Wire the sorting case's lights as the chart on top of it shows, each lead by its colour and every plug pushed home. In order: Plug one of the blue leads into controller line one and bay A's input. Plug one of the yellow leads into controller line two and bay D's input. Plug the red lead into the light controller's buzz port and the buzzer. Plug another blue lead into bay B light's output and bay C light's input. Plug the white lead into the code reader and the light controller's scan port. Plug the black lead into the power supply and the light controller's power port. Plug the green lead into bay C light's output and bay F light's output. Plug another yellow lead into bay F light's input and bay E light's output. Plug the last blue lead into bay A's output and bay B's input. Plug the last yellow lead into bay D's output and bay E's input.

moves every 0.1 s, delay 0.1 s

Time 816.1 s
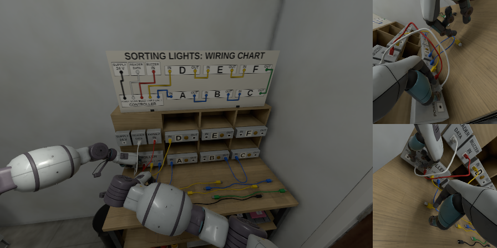C530 R458664358522597510512488599015t521533653i523583655m509554593e554641297 L424660401497587550401506484013t522466653i523419655m509446593e350578278 E500529

R524496490498489496500e533496504 L490491494
R527496495498490494500 L485494493
R529496499497490492500 L482496493
R529497500497490491500 L481497494
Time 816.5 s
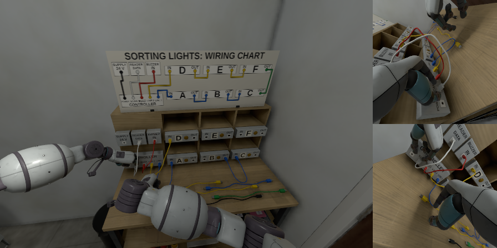C530 R467663354525596512497489599014t521533653i523583655m509554593e564640298 L420657399497587550401506484013t522466653i523419655m509446593e347576275 E500529

R529496500497491491500 L481498493e493494490
R529497500497491491500 L480499492
R529497499497491491500e529486505 L480498493
R530497499498491492500 L481498492
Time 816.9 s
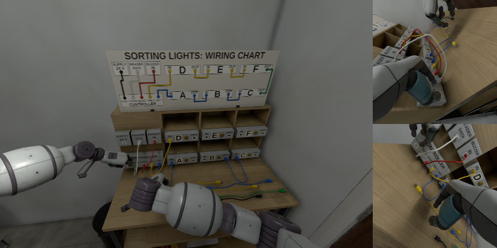C530 R481661353537592513479495598014t521533653i523583655m509554593e579634301 L411656395497587550401506484013t522466653i523419655m509446593e344574269 E500529

R531496501498492495500 L484498488499499501500
R533499501496494498500 L490500482
R535497502497498503500e539494490 L497498476499499502500
R537497502497500507500 L503499469499499502500
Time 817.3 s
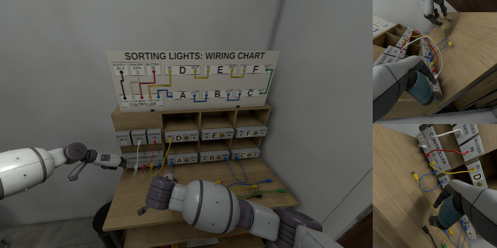C530 R495660354541590514469500595014t521533653i523583655m509554593e595631298 L405655390496587549401505483013t522466653i523419655m509446593e340572262 E500529

R538498503497501508500 L506500464498499502500
R537497504497502508500 L506500463498498502500
R534497503497502508500 L508500465498498502500
R529498502497501507500e534492482 L511502467498497501500
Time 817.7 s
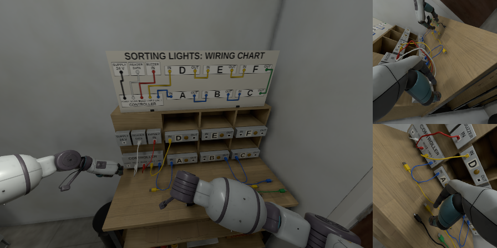C530 R510659355531595510471500596014t521533653i523583655m509554593e611629290 L407655375491588547402501481013t522466653i523419655m509446593e336568253 E500529

R519498502499501505500 L518502472497494500500
R510499502 L525504476496492499500
L529506479496490499500
R500500501499500500500 L529505480497489499500
